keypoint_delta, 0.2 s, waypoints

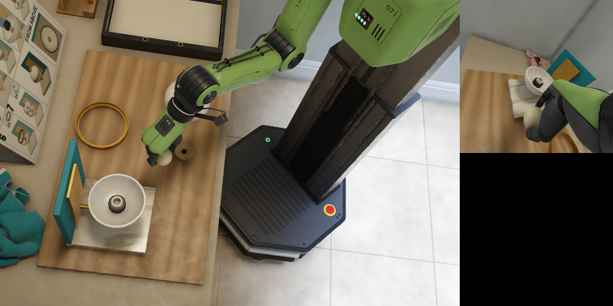R 19 1198 523, 0 100 0, -73 0 -68, 25, tips 15 18 124, 16 72 126, 7 45 63, -10 43 56. Base. Camera 1357, 14 90 41, 99 -15 0

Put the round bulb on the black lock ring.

R474462463487500490511500509t501512498i501488498m500500500r500500500 B500500500
